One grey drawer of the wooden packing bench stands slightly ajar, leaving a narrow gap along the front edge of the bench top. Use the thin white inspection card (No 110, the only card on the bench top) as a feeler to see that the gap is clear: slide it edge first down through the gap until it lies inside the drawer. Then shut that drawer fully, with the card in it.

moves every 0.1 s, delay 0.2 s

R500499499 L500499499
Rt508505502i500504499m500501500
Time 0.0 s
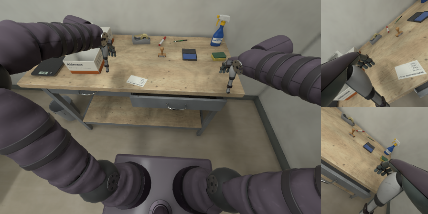C557 R578609364500600500507500600114t515476637i521609641m504609641r487610636l472611618e576527248 L432611402500600500493500400114t515524637i521391641m504391641r487390636l472389618e425531287

Rt538528503i502518494m500509500r500505499l500501500
Rt566565490i503529487m500533495r498518496l497506496
Rt561597465i505539475m500541490r497534489l494513491
Rt517607447i504526482m500545478r496537483l489521483
Rt482578456i502512490m500525484r497527484l490521481
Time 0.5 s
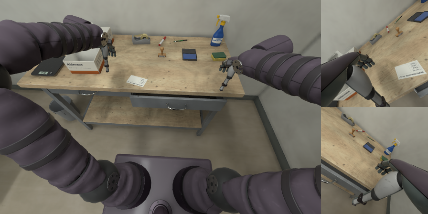C557 R578609364500600500507500600107t556504640i523627635m504623641r487617635l471611618e576527249 L432611402500600500493500400114t515524637i521391641m504391641r487390636l472389618e425531287

Rt473540478i501508492m500513489r498513489
Rt484513494m500506495r498508492l497507492
Rt492505499l498505494
R490502500501496500500m500502498l499503496
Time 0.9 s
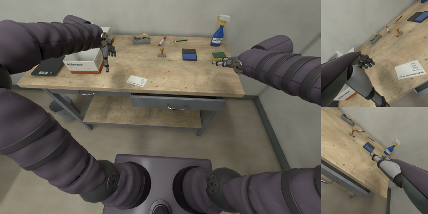C557 R578609364500600500507500600032t570613585i527654615m504666620r483656616l460632602e576527249 L432611402500600500493500400114t515524637i521391641m504391641r487390636l472389618e425531287

R475507502502491501500r500501499l499503496
R461512505503486502500t499501499
R454514507504483502500
R452515509504481502500
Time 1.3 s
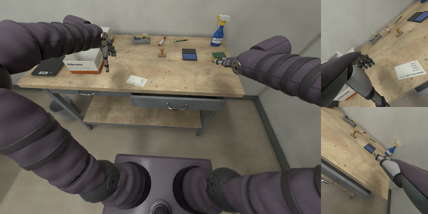C557 R575610364500600501503499600032t562618584i527659610m504670617r481661611l459633600e576527249 L432611402500600500493500400114t515524637i521391641m504391641r487390636l472389618e425531288

R451516510504481502500
R450517511504481503500
R450518512504481503500
R450518514504481503500
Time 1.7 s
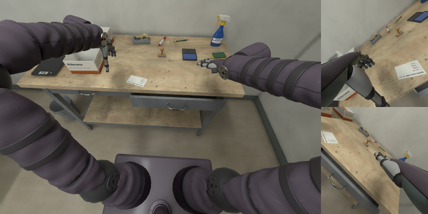C557 R559615368497600504483495598031t561618583i527659610m504670616r482661611l459633600e577527254 L432611403500600500493500400114t515524637i521391641m504391641r487390636l472389618e425531288

R451519515504481502500
R451520516504481502500
R451520517504481503500
R450521518504481503500
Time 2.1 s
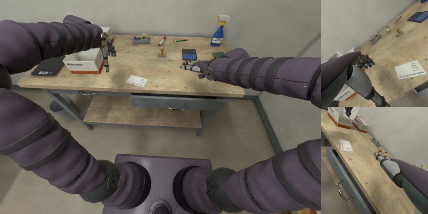C557 R542621373493599508461491592031t561618583i527659610m504670616r482661611l459633600e577528265 L432611402500600500493500400114t515524637i521391641m504391641r487390636l472389618e425531287

R450522520504481503500
R450523520504482503500
R450524521504482503500
R450526521504483503500
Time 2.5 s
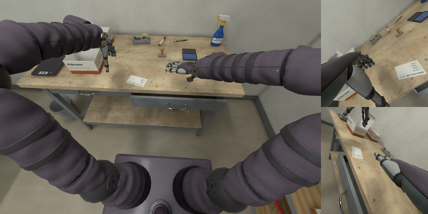C557 R526628379489599510442486580031t561618583i527659610m504670616r482661611l459633600e578531280 L432611402500600500493500400114t515524637i521391641m504391641r487390636l472389618e425531287

R450527521504483503500
R451530521504484502500
R452532521504485502500
R454536520504486502500
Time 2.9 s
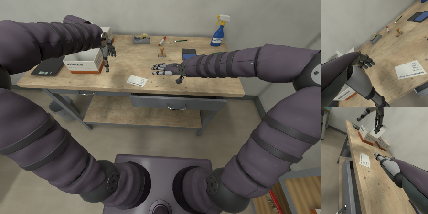C557 R509637387484598511427481566031t561618583i527659610m504670616r482661611l459633600e578540298 L432611402500600500493500400114t515524637i521391641m504391641r487390636l472389618e425531287

R457540518503487502500
R465541515503490502500
R475540510502494502500
R485530506502497501500
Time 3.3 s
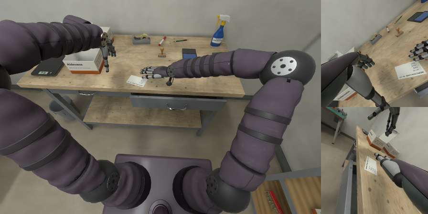C557 R493649394481598511418478552031t561618583i527659610m504670616r482661611l459633600e576553315 L432611402500600500493500400114t515524637i521391641m504391641r487390636l472389618e425531287

R493518502
hold
hold
hold
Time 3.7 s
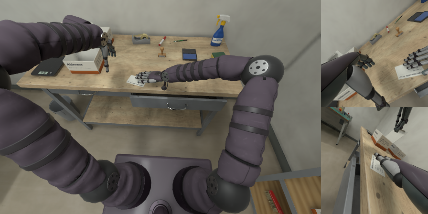C557 R485664396479597511415476546031t561618583i527659610m504670616r482661611l459633600e572566323 L431616400500600500494500400114t515524637i521391641m504391641r487390636l472389618e426535285

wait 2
R501498498
hold
R501498498
hold
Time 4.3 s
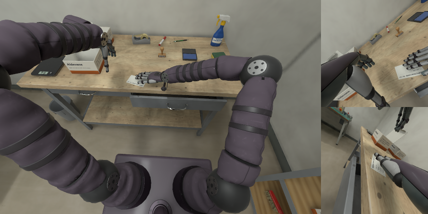C557 R485664396479597512415476546031t561618583i527659610m504670616r482661611l459633600e572566323 L431616400500600500494500400114t515524637i521391641m504391641r487390636l472389618e426535285

hold
R501508500
R502516500499500501500
R502519500
R501515500
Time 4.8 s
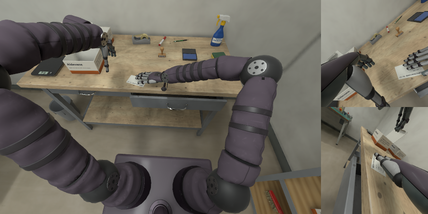C557 R485666396479597512415476546031t561618583i527659610m504670616r482661611l459633600e572566323 L431616400500600500494500400114t515524637i521391641m504391641r487390636l472389618e426535285

R500509499
R502505499
R512503496
R524501493m501499502
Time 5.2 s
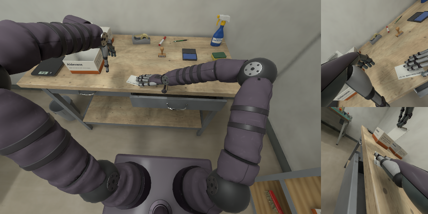C557 R486666397478597511415475547032t561618583i527659610m504671615r482661611l459633600e572565326 L432611402500600500493500400114t515524637i521391641m504391641r487390636l472389618e425530287

R538500490500500499500
R548500488m500497504
R553500487m500499501
R555500486
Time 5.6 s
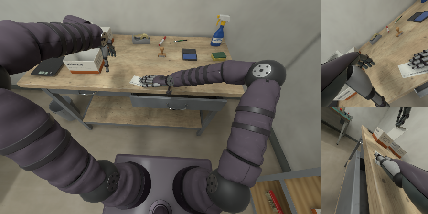C557 R493671394478597512415475546033t561618583i527659610m505673614r482661611l459633600e578570323 L431616400500600500494500400114t515524637i521391641m504391641r487390636l472389618e426535285

R556500486m500498502
R556500486m500497503
R556500486m500496504
R556500486m499495505
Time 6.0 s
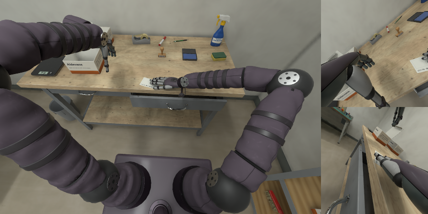C557 R512667391478597512415475547033t561618583i527659610m505673614r482661611l459634600e594568316 L432611402500600500493500400114t515524637i521391641m504391641r487390636l472389618e425531287

R556500486
R556500486m499495505
R556500486m500495506e538521465
R556501486m500495506e535521464
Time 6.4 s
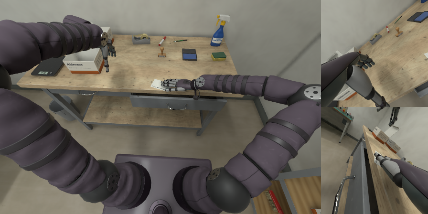C557 R530667387478597512415475547032t561618583i527659610m504671615r482661611l459634600e609572306 L432611402500600500493500400114t515524637i521391641m504391641r487390636l472389618e425531287

R556501486m500495506e531520465
R556501486e526517466
R554500487
R551500488
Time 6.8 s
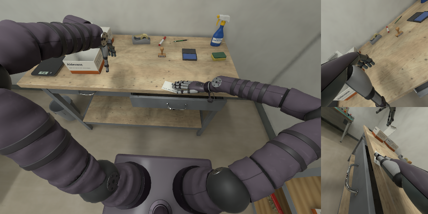C557 R548667382478597513415475547032t561618583i527659610m504671615r482661611l459634600e621579294 L432611402500600500493500400114t515524637i521391641m504391641r487390636l472389618e425531287

R543500489m499494507
R533500491
R521500494
hold
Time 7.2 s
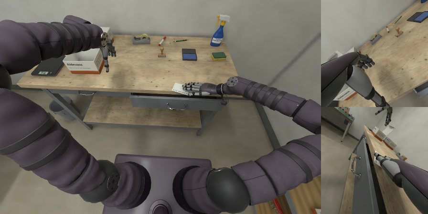C557 R564667378478597512415475547032t561618583i527659610m504671616r482661611l459634600e628584283 L432611402500600500493500400114t515524637i521391641m504391641r487390636l472389618e425531287

hold
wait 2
R499497500
R499493501
R498485500500501500500m500494506
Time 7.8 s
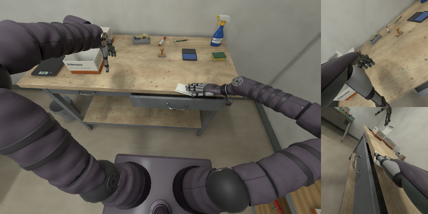C557 R567666377478597512415475547032t561618583i527659610m504671616r482661611l459634600e629585280 L432611402500600500493500400114t515524637i521391641m504391641r487390636l472389618e425531287

R498478499502501502500
R498474496506504506500m500499501
R497474493509506510500m500504496
R496480491512508513500m500505495
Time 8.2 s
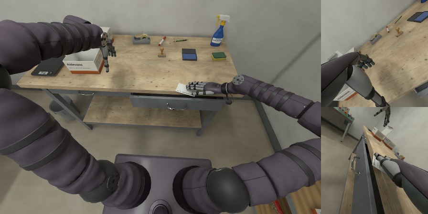C557 R567663378477597513416474547029t561618583i527659610m504665622r482661611l459634600e629583279 L432611402500600500493500400114t515524637i521391641m504391641r487390636l472389618e425531287

R495486490513508515500m500504496
R494492489514509516500m500502498
R493495488515509516500
R492497487515509516500
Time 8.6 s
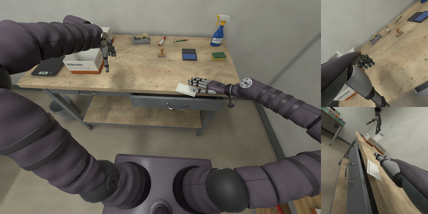C557 R565655376467591526424458549031t561618583i527659610m504670617r482661611l459634600e633588268 L432611402500600500493500400114t515524637i521391641m504391641r487390636l472389618e425531287

R492498487515509516500
R491498487515509516500
R491499488515509516500
R490500487515509516500
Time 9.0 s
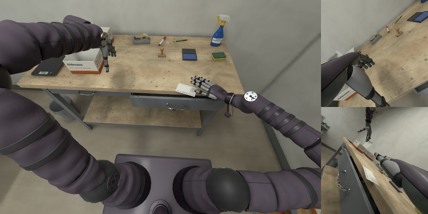C557 R562654373455577545439437547032t561618583i527659610m504671616r482661611l459634600e637605255 L432611402500600500493500400114t515524637i521391641m504391641r487390636l472389618e425531287

R490501487514509516500
R490501487514509516500
R489501488514509515500
R489501489514508515500
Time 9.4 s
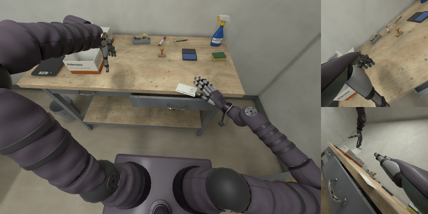C557 R559653370448559562456420541032t561618583i527659610m504671617r482661611l459634600e634630243 L432611402500600500493500400114t515524637i521391641m504391641r487390636l472389618e425531288

R490501490513508514500
R491501491512507512500
R492501492510506510500e457547484
R494500494e473527491
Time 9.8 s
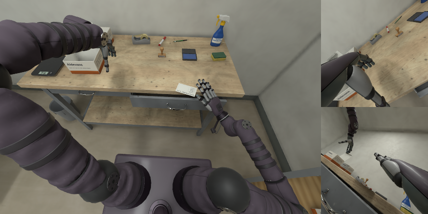C557 R555652367446539575475408530032t561618583i527659610m504671616r482661611l459634600e620658232 L432611403500600500493500400114t515524637i521391641m504391641r487390636l472389618e425531288

Re488512496
hold
hold
hold
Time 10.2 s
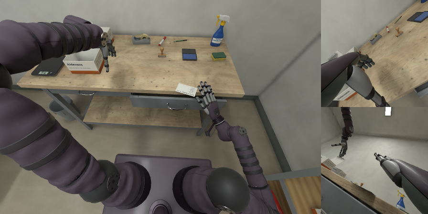C557 R554652366448528581484404523032t561618583i527659610m504671617r482661611l459634600e609670228 L432611403500600500493500400114t515524637i521391641m504391641r487390636l472389618e425531288

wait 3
R499499499
hold
hold
Rt504498500i500498502l500501499
Rt523477513i499487513m501491508r501489511
Rt527441535i498472522m502472519r503440529l502475516
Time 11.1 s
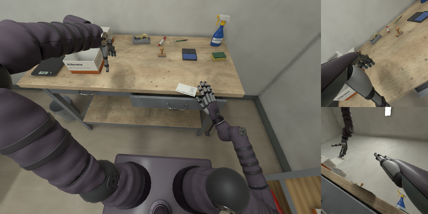C557 R553652366448528581485404523032t561618583i527659610m504671617r482661611l459634600e609670228 L432611403500600500493500400114t515524637i521391641m504391641r487390636l472389618e425531288

Rt500407551i498466522m502455522r507387505l510423515
Rt447390544i498467517m501456515r508391454l517402477
Rt434415521i499477509m501468505r506438432l514431447
Rt453454502m500484500r503485454l508476452
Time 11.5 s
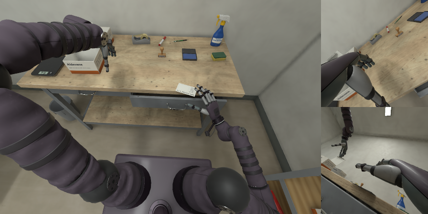C557 R553652366448528581484404523071t581544628i525627634m506633639r487567632l465577620e609670228 L432611403500600500493500400114t515524637i521391641m504391641r487390636l472389618e425531288

Rt482480495l502498480
Rt490493497l501500494
R499500500t493509501i500491500m500492500r500500499
R499500501t495517502i500488500m500488500e501500503
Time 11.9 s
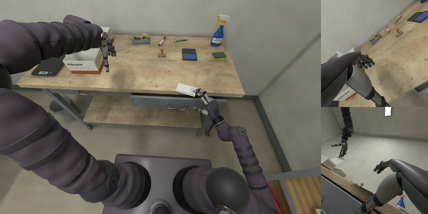C557 R553652366448528581485404523114t522478638i524609640m506609640r492532571l477531565e609670228 L432611403500600500493500400114t515524637i521391641m504391641r487390636l472389618e425531288

R499501504501500501500t498516501i500488500m500488500e502500506
R498502507t499510500i500488500m500488500
R497503512t500509500i500488500m500488500
R496503516t500512500i500488500m500488500e504503519
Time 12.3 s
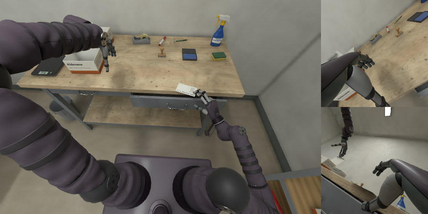C557 R553652367448527581485404522088t515494640i524596640m506597640r492532570l478531563e610670229 L432611403500600500493500400114t515524637i521391641m504391641r487390636l472389618e425531288

R495503519500500501500t500512500i500488500m500488500e505502523
R495502521t500511500i500488500m500488500e504503524
R495502520501501501500i500488500m500488500e502504523
R495501517t500504500i500488500m500488500e500504519
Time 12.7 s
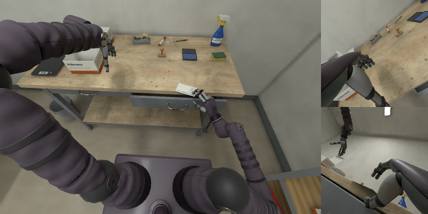C557 R552654372447526581486404522059t515507640i524580641m506581640r492532570l478531563e611671234 L432611403500600500493500400114t515524637i521391641m504391641r487390636l472389618e425531288

R496500512t500503500i500488500m500488500e500503514
R498499507t500504500i500490500m500489500e500501508
Rt500506500i500495500m500495500e500501504
Rt500507500i500497500m500497500
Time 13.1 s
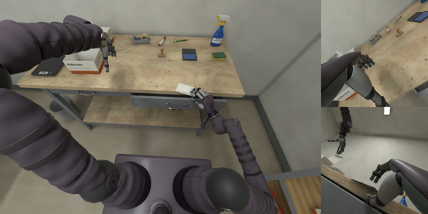C557 R550654378448525581487403522037t515513640i524565641m506565640r492532570l478531563e611672241 L432611402500600500493500400114t515524637i521391641m504391641r487390636l472389618e425531288

Rt500501500i499498500
Rt501509498i499494498m500493498r500500498l500501498
Rt500505500i500498500m500497500r499500500l500501500
R500500499i500496500m500496500
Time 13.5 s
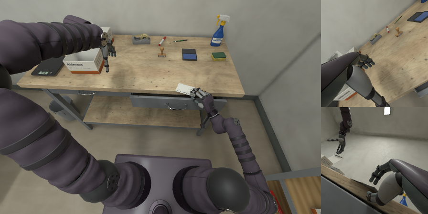C557 R550654379448525581487403521026t515519640i524560641m506561640r492532570l478531563e611672242 L432611402500600500493500400114t515524637i521391641m504391641r487390636l472389618e425531288

Rt500502501m500497501r500500501l500500501
Rt500504500i500496500m500496500
R500499499t500505500i500496500m500496500
R500498499t500505500i500496500m500496500
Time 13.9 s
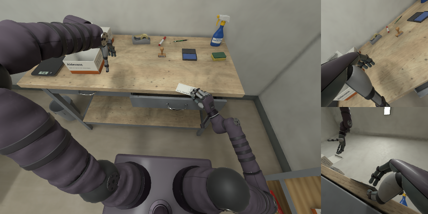C557 R550654379448525581487403521015t515525640i523555640m506555640r491532570l478532563e611672242 L432611402500600500493500400114t515524637i521391641m504391641r487390636l472389618e425531288

R500497499t500505500i500496500m500496500
R505487498497499501500t500505500i500496500m500496500
R512473497494498502500t500505500i500496500m500496500
R523463496489496505500t500505500i500496500m500496500
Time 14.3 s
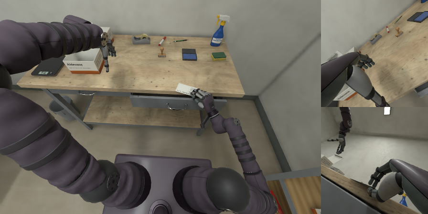C557 R551654379448525581487403522004t515531640i524550640m506550640r491532570l477532563e611672242 L432611402500600500493500400114t515524637i521391641m504391641r487390636l472389618e425531288

R533459494485495507500i500499500m500499500
R539464493482495509500t501515495i498494497m500494496r500500498l500500498
R541470491480494510500t503527488i496488493m499488492r500500496l500500497
R541479489480494511500t504533484i495484491m499484490
